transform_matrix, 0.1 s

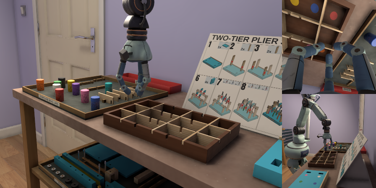R 438 -57 92, 0 0 -100, -18 98 0, 25, tips 0 -20 147, 18 10 147, -18 11 147. Base. Camera 84 -712 280, 48 84 -26, 87 -49 4
matrix: -0.983 -0.182 0.001 0.438 -0.182 0.983 -0.001 -0.057 -0.001 -0.001 -1.000 0.092; gripper: 0.025; thumb: 0.000 -0.020 0.147; index: 0.018 0.010 0.147; middle: -0.018 0.011 0.147
base: 0.000 0.000 0.000

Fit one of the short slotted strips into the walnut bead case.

matrix: -0.999 -0.035 0.001 0.435 -0.035 0.999 -0.001 -0.040 -0.001 -0.001 -1.000 0.092; index: 0.017 0.010 0.147
